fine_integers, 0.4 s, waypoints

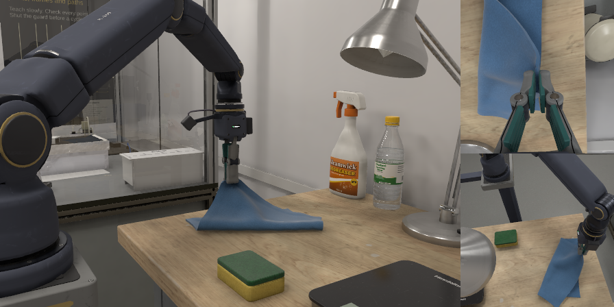R 569 304 973, -1 -7 -100, 18 98 -7, 4. Camera 90 -486 1192, 51 84 -18, 86 -52 0
56926,30427,97275,-2884,-31184,1100,375

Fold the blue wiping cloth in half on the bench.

53614,31876,95730,1516,-31357,1876,0
